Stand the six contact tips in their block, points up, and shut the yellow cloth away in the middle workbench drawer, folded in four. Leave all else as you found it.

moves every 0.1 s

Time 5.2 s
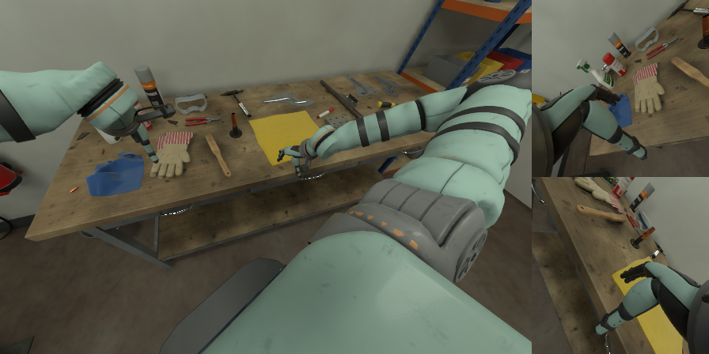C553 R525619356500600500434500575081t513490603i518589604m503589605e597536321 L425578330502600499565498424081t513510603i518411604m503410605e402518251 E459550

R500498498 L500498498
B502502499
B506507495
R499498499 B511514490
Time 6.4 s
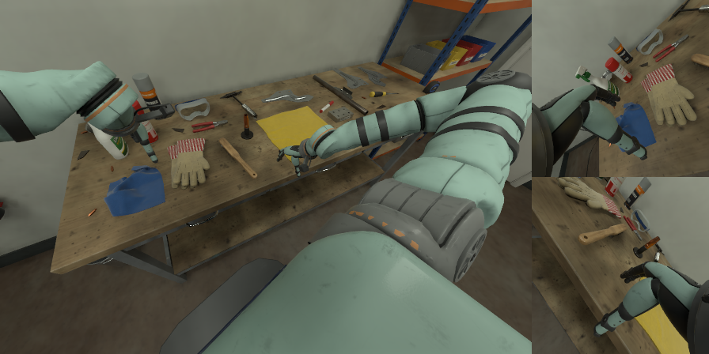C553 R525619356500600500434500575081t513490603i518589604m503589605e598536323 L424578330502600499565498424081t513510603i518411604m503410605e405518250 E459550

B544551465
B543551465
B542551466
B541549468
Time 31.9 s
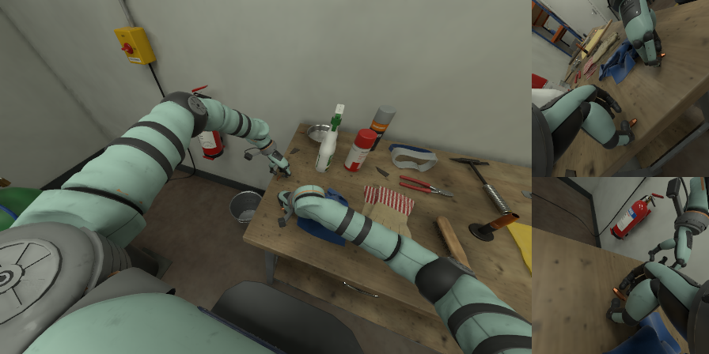C549 R514635331500600500462500592011t514523590i515556592m505536563e580595266 L510633370498600500409498541010t515477590i514444592m505464562e455545332 E522546

R500500499
hold
hold
R500499500
hold
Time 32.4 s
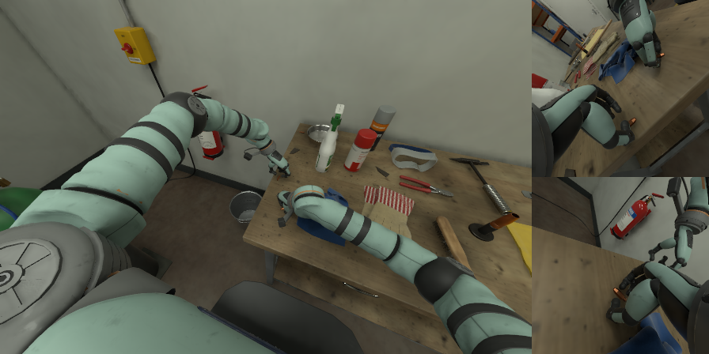C549 R513635331500600500462500592010t514523590i515555592m505536563e580596267 L510633370498600500409498541010t515477590i514444592m505464562e455545333 E522546

R500500500
R500501500
Ri499501500
hold
Ri499502501
hold
Rt501502500i500499501
Rt500505500i500496501
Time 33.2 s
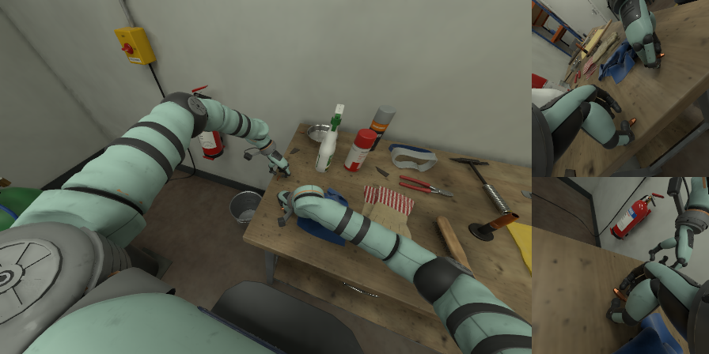C549 R513636332500600501462499592010t514523590i515555591m505536563e580596267 L510633370498600500409498541010t515477590i514444592m505464562e455545333 E522546

hold
Ri500496500
Ri500496500
Rt500501500i500496500 L500498498
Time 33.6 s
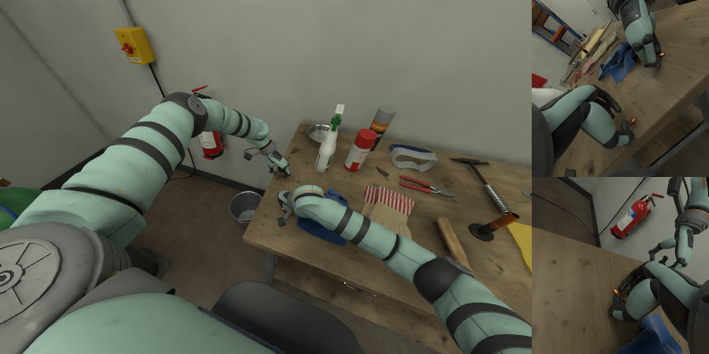C549 R513636332500600501462499592003t514528590i515550591m505536563e580596267 L510633370498600500409498541010t515477590i514444592m505464562e455545332 E522546

Rt500502500i500496501
Rt500503501i500496501
Ri500498501
Rt501500499i500499499m500500499
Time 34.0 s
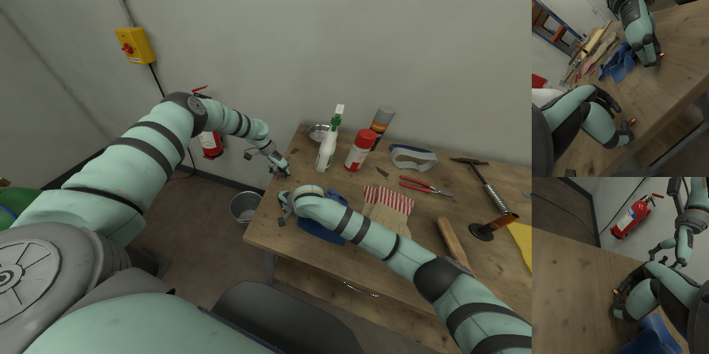C549 R513635332500600501462499592000t514529591i515547592m505536563e580595267 L510633370498600500409498541010t515477590i514444592m505464562e455545333 E522546

Rt501502498i501498498m500500498
Rm500500497 L500499499
R500498498t500504499i500497499 L500501500
R500495498t500503499m500500497 L500503500
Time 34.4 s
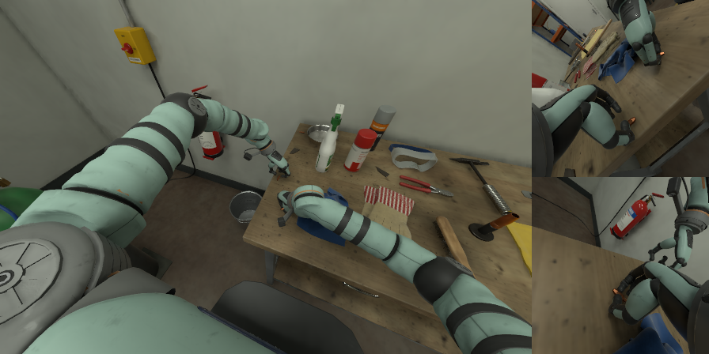C549 R513635332500600500462500592000t515529590i516547591m505536560e580596267 L510634370498600500409498541010t515477590i514444592m505464562e455546333 E522546

R500493499m500500497 L500505500
R500492500i501497499 L500506500
R500492499m500500497 L500507499
R500493499i501496499 L500507499
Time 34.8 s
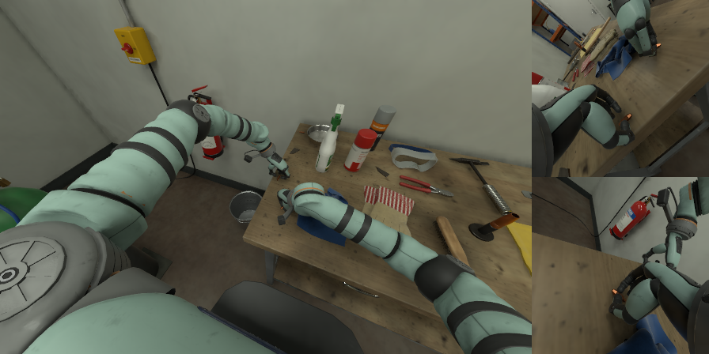C549 R513633332500600500462500592000t515530590i516546591m505536557e580595267 L510637371498600500409498541010t515477590i514444592m505464562e456549332 E522546

R500494498 L500505500
R500495498t500503499m500501498 L500504500
hold
hold
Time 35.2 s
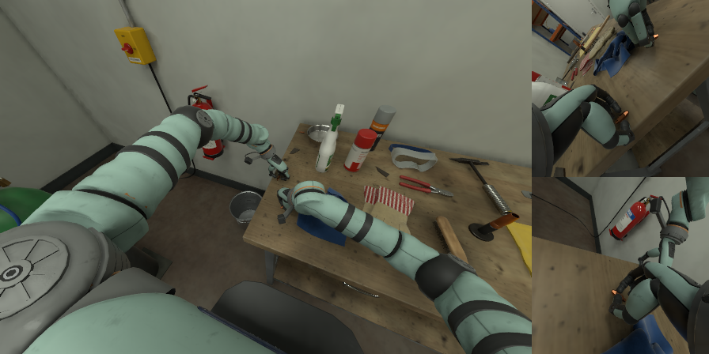C549 R513631332500600500462500592000t514530590i516546592m505537554e580594268 L510639372498600500409498541010t515477590i515445591m505464562e456552332 E522546

hold
L499500497
L498500496
hold
Li500499501
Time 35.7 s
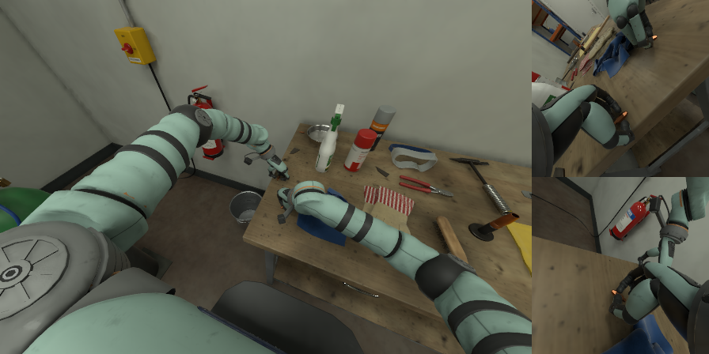C549 R513631332500600500462500592000t514530590i516546592m505537554e580594268 L510639371498600500409498541010t515477590i515445591m505464562e456551332 E522546

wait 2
Lt500495500i500504501
hold
Rt501504499i500496497
Li501505500
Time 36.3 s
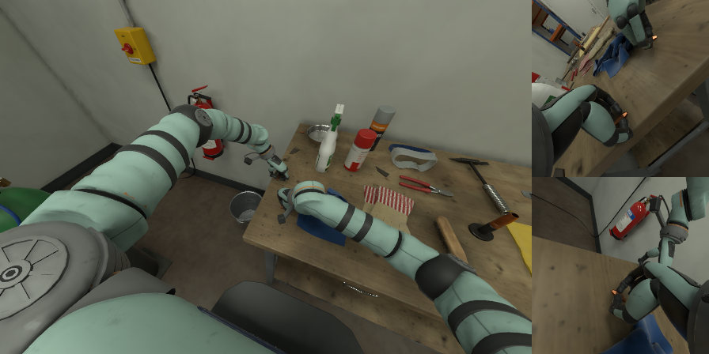C549 R513631332500600500462500592000t514530590i516546592m505537554e580594268 L510639371498600500409498541003t515472590i515448591m505464562e456551332 E522546

hold
Lt500499500i501504500
Lt500498500i500504501
Lt500502501i500499501
